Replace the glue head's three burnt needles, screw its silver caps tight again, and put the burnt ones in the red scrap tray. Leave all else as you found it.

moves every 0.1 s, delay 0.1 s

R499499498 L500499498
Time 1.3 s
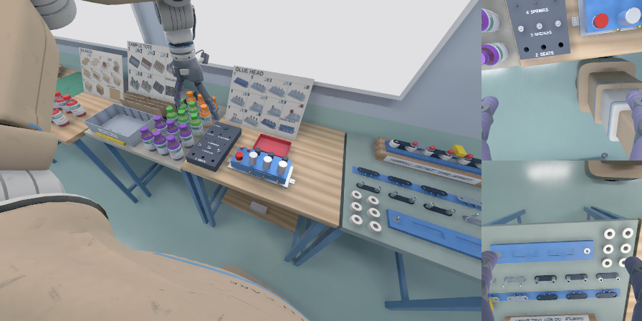C550 R647577276500600500412500547126t500426646i500574647e598494245 L464575368500600500588500453126t500575646i500426647e430501326 E529549

B502500499
B508500496
B516500492
R501500501 B523500488
B529499484
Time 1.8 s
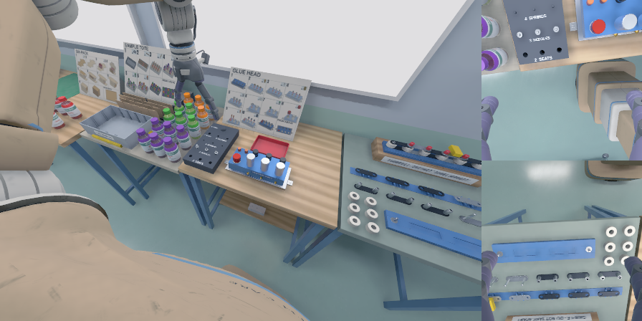C549 R648577276500600500412500547126t500426646i500574647e598494245 L465575369500600500588500453126t500575646i500426647e430501326 E529549

B535499482
B539499480
B540500479
B540500479
B538499480
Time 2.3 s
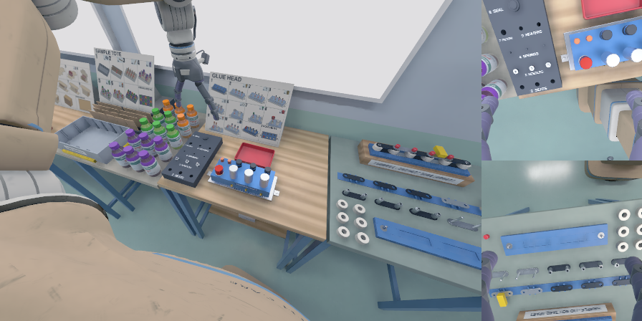C550 R647577276500600500412500547126t500426646i500574647e597494244 L464575368500600500588500453126t500575646i500426647e428501324 E529549

B534499482
B529499485
L499498497 B522500489
B514500493
hold
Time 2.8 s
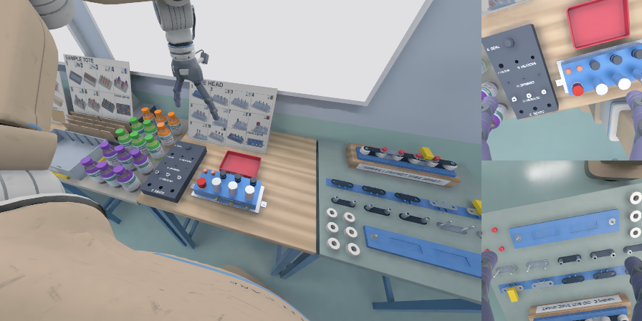C550 R647577275500600500412500547126t500426646i500574647e596493244 L464575368500600500588500453126t500575646i500426647e428501324 E529549

hold
hold
hold
hold
hold
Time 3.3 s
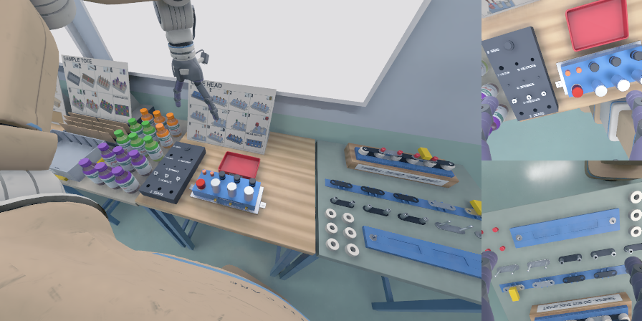C550 R647577276500600500412500547126t500426646i500574647e598494245 L464575368500600500588500453126t500575646i500426647e430501326 E529549

hold
hold
hold
E509504
E531512
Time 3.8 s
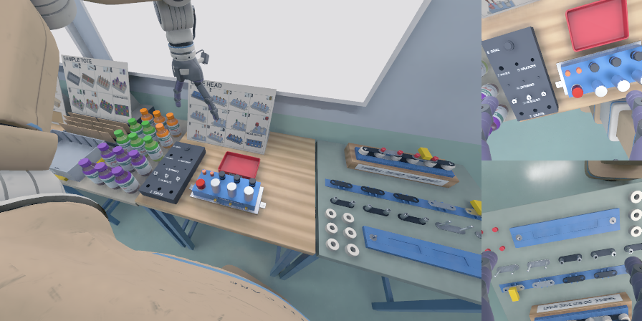C550 R648577275500600500412500548126t500426646i500574647e598494245 L465575368500600500588500452126t500575646i500426647e430501327 E529549

E554522
E564526
E551521
hold
hold
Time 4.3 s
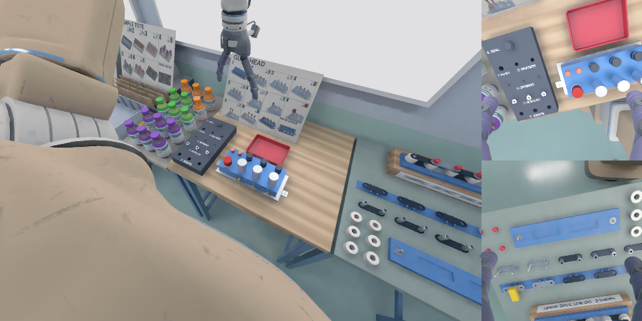C555 R654576241500600500426500567126t500426646i500574647e598492223 L498573374500600500574500433126t500575646i500426647e455499342 E543554

hold
hold
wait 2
L500504492500503500500t500497500i500504500
L500509486500505500500t500488500i500512500e496498499
L501513480500507500500t500488500i500512500e494497499
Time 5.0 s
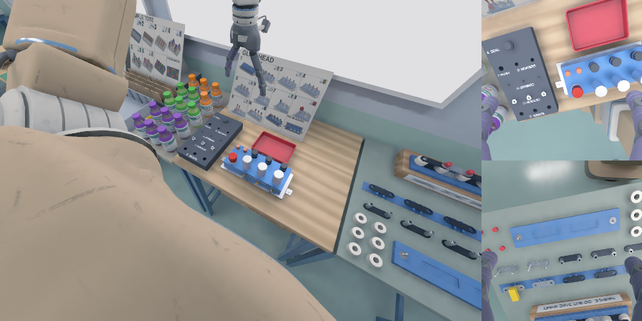C556 R654575237500600500427500569126t500426646i500574647e598492220 L502574374500600500572500430126t500574646i500427647e457499343 E544555

L501513477500508500500t500490500i500511500e494500500
L502515474500510499500t500493500i500511500e494505503
L501518472500511499500t500495500i500511500
L501520471500512500500t500495500i500511500
R499499499 L502521470499512500500t500494500i500511500
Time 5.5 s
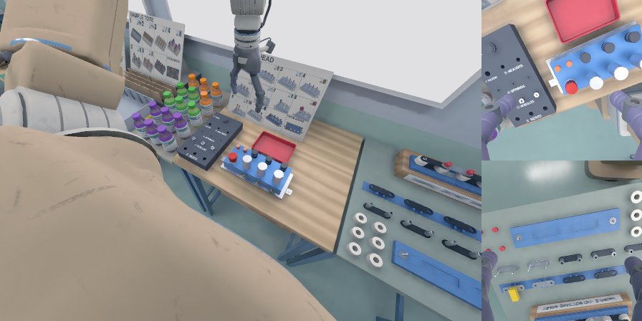C556 R654575237500600500427500569126t500426646i500574647e598492220 L503582363500600501560500420094t500557646i500447647e453500344 E544555

L502521469499512500500t500493500i500511500
L501522469500513500500t500492500i500510500
L501524471500513499500t500492500i500505500
L501526474499512499500t500492500i500504500
L501528479499512500500t500492500
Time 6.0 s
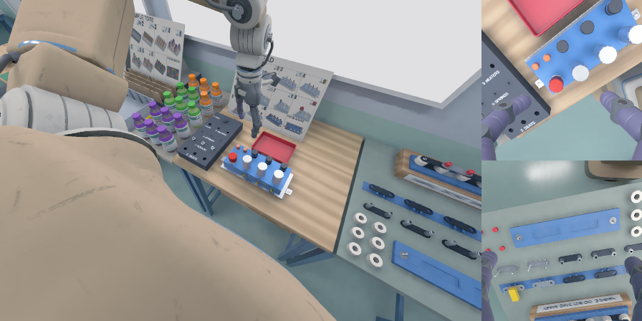C556 R654575237500600500427500569126t500426646i500574647e598492220 L505594348500600501541501409069t500546646i500461647e454504346 E544555

L502529485500511500500t500501500i500507499
L501529490500510500500t500487498i500524495e511522508
L500527495500509499500t500494499i500507499
L499524498500508499500t500498500i500492501
L499519499500507499500
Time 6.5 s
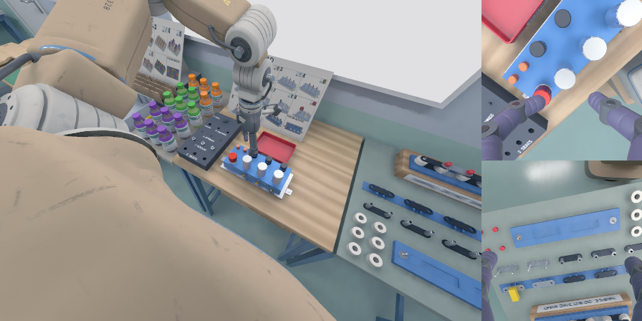C556 R654575237500600500427500569126t500426646i500574647e598492221 L506609341500600500523500403040t500533645i500477644e459513349 E544555

L499510499500504500500
hold
Lt500501500
hold
L499499499
hold
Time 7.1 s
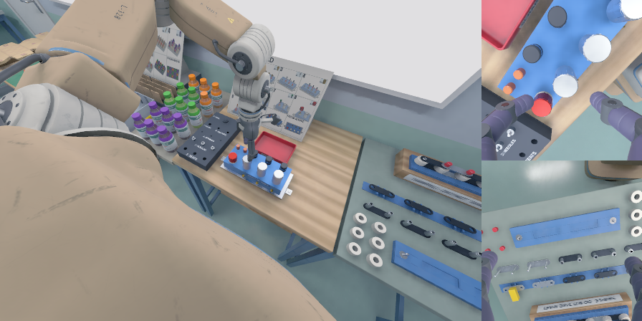C556 R654575237500600500427500569126t500426646i500574647e598492221 L506615341500600500517500401057t500537646i500463647e460516350 E544555

hold
L499498498
hold
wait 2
L498503498500504500500t500496499i500506499
L498509497500508500500t500483497i500524495
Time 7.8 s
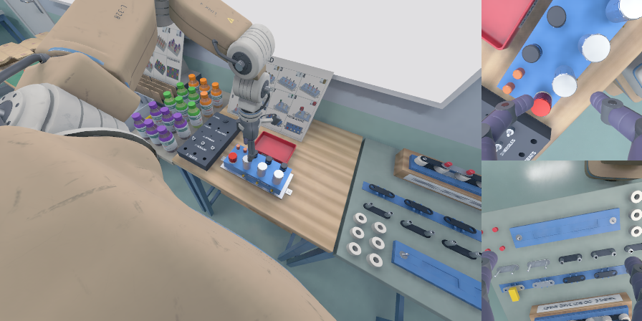C556 R654575237500600500427500569126t500426646i500574647e598492221 L506615341500600500516500401057t500537646i500463647e460516350 E544555

L498513497500512500500t500494499i500509499
L499515497500514500500t500481495i500525492
L498517497500515500500t500506502i500490503
L498517498500514499500i500487503
L498516499500513499500
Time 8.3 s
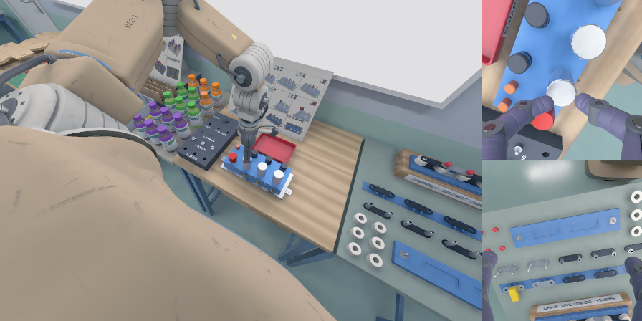C556 R654575237500600500427500569126t500426646i500574647e598492220 L505623339499600500494500400029t500525645i500479645e462520351 E544555

L499512499500510499500
L499507499500506500500
hold
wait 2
L500498499
L501498500
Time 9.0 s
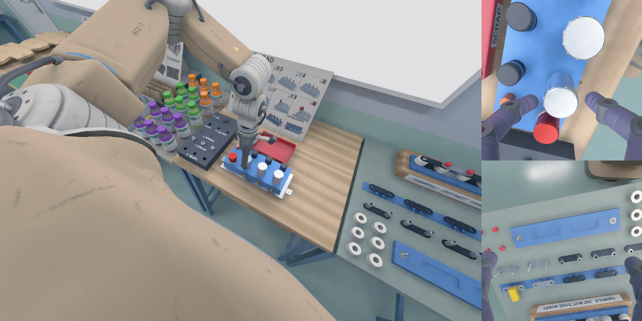C556 R654575237500600500427500569126t500426646i500574647e598492221 L505627339500600500482500402047t500532646i500468646e464524352 E544555

hold
hold
hold
Lt500494500i500505500
hold
Lt500494500
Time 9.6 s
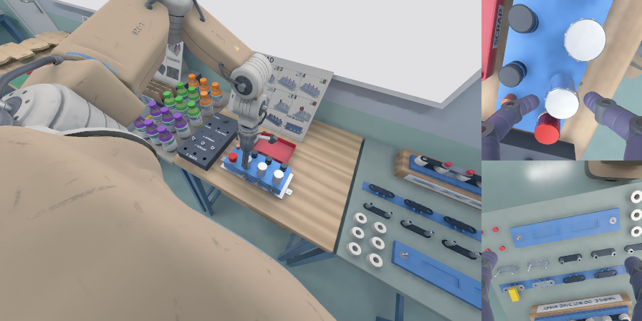C556 R654575237500600500427500569126t500426646i500574647e598492220 L505627340500600500482500402042t500529646i500470646e464524352 E544555

Lt500494500i500504500
Lt500494500i500504500
Lt500499499i500504500
Lt500500499i500504500
Lt500491498i500509498
L499499499t500476491i500528488
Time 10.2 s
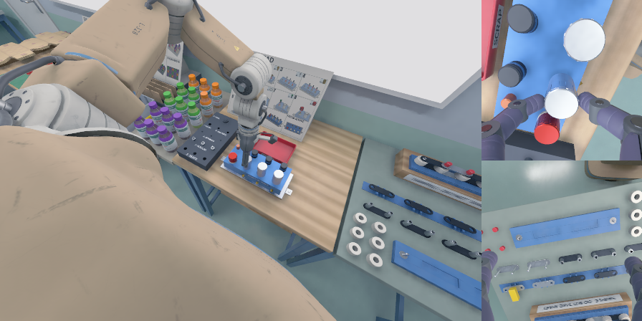C556 R654575237500600500427500569126t500426646i500574647e598492221 L505627340500600500482500402031t500525646i500477646e464524352 E544555

Lt500464482i500544474
Lt500462478i500548468
Li500549468
Lt500463479
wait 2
L500498500500492500500
L500498499500483500500
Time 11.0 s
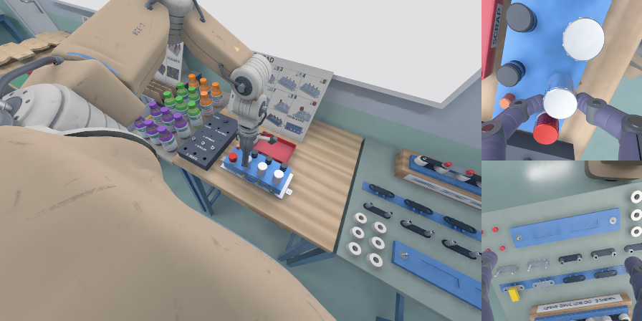C556 R654575237500600500427500569126t500426646i500574647e598492221 L505627339500600500483500401026t500521645i500478646e464524352 E544555

L500498499500474500500e497508502
L500498499501470499500e496510502
L499498500501465499500
L500498500500462500500
L499498500500459500500
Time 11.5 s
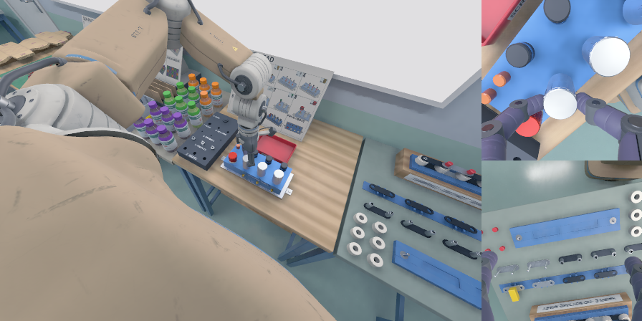C556 R654575237500600500427500569126t500426646i500574647e598491220 L505627339500600500532500405025t500520645i500478646e462526352 E544555

L499498500500457500500
L499498500500456500500
L499498500500457500500
L498499500500459500500
L498499500500460500500e501502500
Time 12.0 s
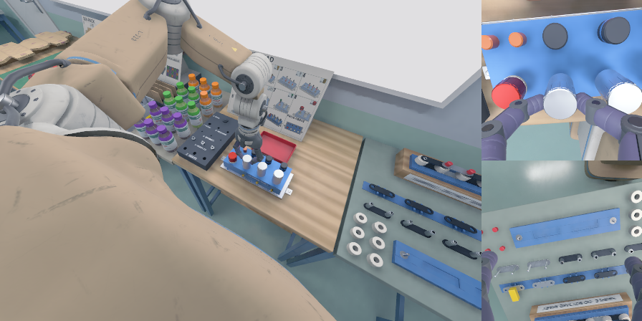C556 R654575237500600500427500569126t500426646i500574647e598491220 L505627340500600500588500452025t500520645i500478646e461529353 E544555

L498499499500463500500
L498499499500467500500
L498499499500472500500
L498498499500477500500
L498498499500486500500
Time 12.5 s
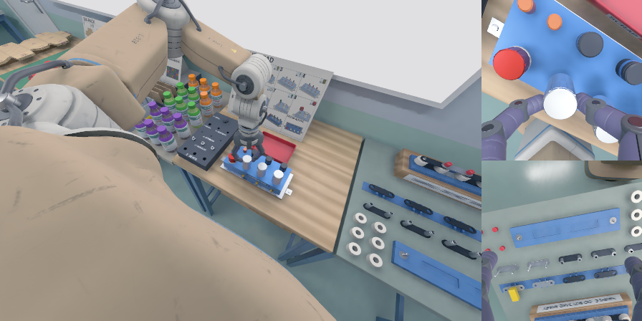C556 R654575237500600500427500569126t500426646i500574647e598492220 L505627340500600500599500512025t500520645i500478646e460531353 E544555

hold
Lt500465480
hold
L498499499500499500500
L498499498500492500500
L499499498500483500500
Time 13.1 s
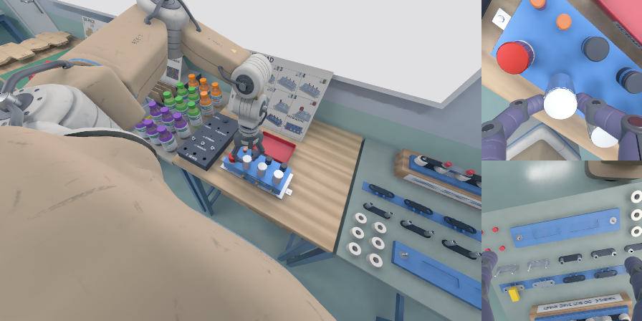C556 R654575237500600500427500569126t500426646i500574647e598492220 L505627340500600500598500518025t500520645i500478646e460532353 E544555

L499499498500474500500
L498499498500469500500
L498499498500464500500
L498499498500461500500e501501500
L499499499500458500500
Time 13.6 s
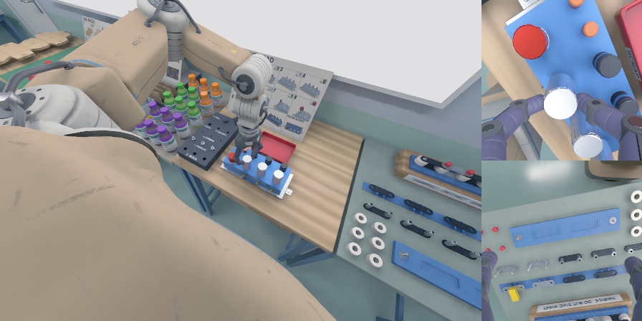C556 R654575237500600500427500569126t500426646i500574647e598492220 L505627340500600501580499560025t500520645i500478646e460533353 E544555

L499499499499456500500
L499499499499455500500
L499499498500456500500
L499499498500457500500e502499500
L499499498500459500500e504494499
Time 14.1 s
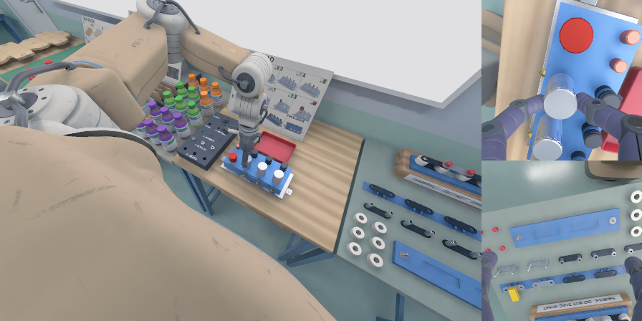C556 R654575237500600500427500569126t500426646i500574647e598491220 L505627340500600500516500599025t500520645i500478646e459535353 E544555

L499499498500462500500e504495499
L499499498500465500500
L499499498500470500500
L499499498500476500500
L499499498500486500500
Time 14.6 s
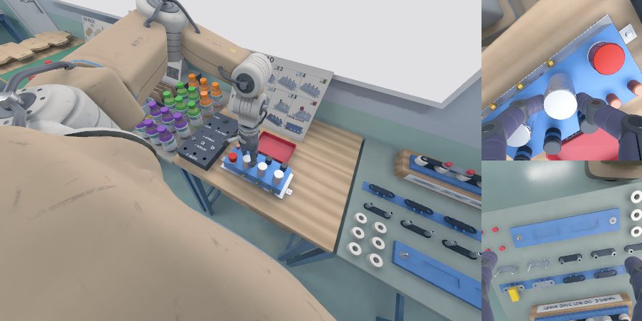C556 R654575237500600500427500569126t500426646i500574647e598492220 L505627340500600500454500589025t500520645i500478646e460534353 E544555

hold
hold
L499499498500491500500
L499498498500480500500
L499499498500471500500
